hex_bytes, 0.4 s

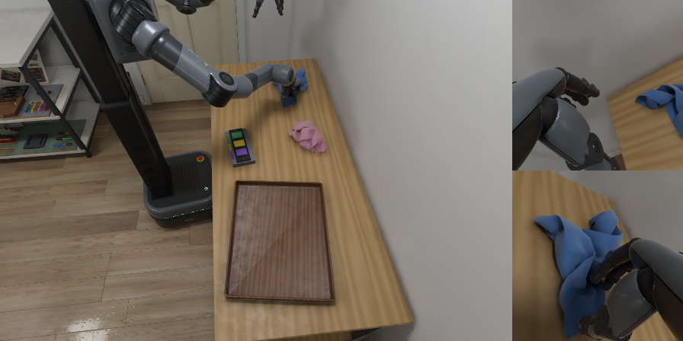R 146 911 1089, 1 100 2, 53 -2 85, 46, tips 17 15 123, 26 77 125, 6 78 125, -13 40 66. L 46 642 1319, 0 100 0, -97 0 -25, 96, tips 17 13 122, 29 -106 123, 6 -107 125, -18 -107 121. Base. Camera 953, -1 81 59, 100 1 0

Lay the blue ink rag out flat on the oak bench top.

7F97F490E800800800857800800800800800800800800800800800800800800800800800800000800800800800800800800800800800800800800800800
